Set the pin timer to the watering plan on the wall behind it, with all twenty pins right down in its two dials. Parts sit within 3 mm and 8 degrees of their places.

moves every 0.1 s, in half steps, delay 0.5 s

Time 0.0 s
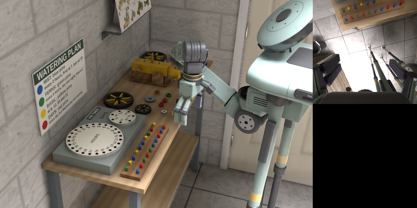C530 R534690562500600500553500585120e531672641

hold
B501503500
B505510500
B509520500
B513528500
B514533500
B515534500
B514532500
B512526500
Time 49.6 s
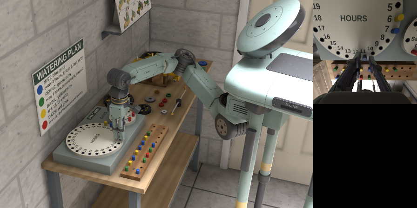C530 R469733595500600500530500595021e531684660

R573556492e533512523
R549562495
R527560497
R508546497
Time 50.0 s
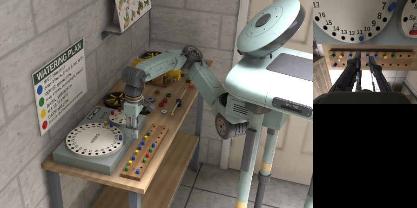C530 R485732593499600500530500595021e538682663

R501528498
R500514500
hold
hold
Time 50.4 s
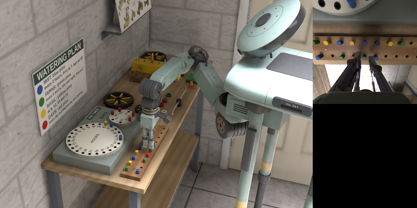C530 R499744591500600500530500595021e545685669

hold
R500500500500500500479
hold
hold
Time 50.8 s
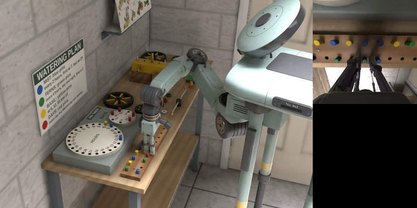C530 R499749591500600500530500595021e545687669

hold
hold
hold
R500492500
R500476500
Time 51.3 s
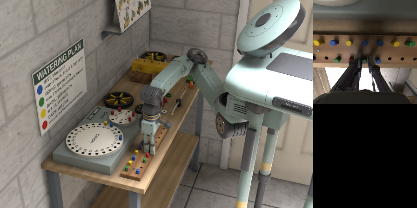C530 R499749591500600500530500595012e545688669

R497456500
R490436502
R474426509
R446422517
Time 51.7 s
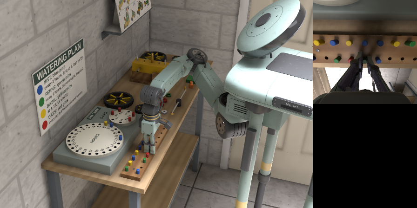C530 R499749591500600500530500595010e545688669

R420438526
R402464531
R393488535
R390498535e456504475
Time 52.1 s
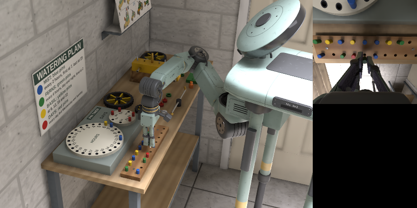C530 R498738592500600500530500595010e546685669

R386502537e451506471
R389504536e450510470
R386504537e446510464
R389506536
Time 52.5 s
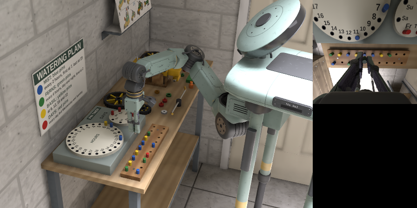C530 R481727597501600499530500595010e540682665

R386506537
R386508537
R397512533
R414518529
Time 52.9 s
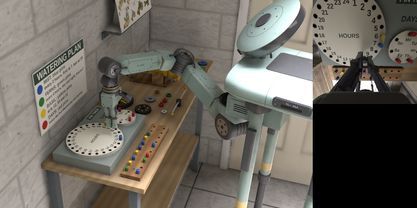C530 R458727605501600499530500595010e530683659

R443520520
R472522510
R492520503
R500512500
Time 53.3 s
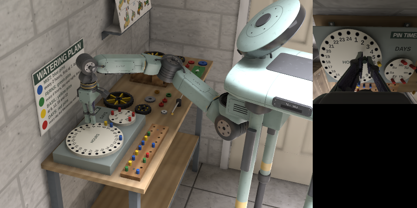C530 R434728613501600499530500595010e517686648

R500504500
hold
hold
hold
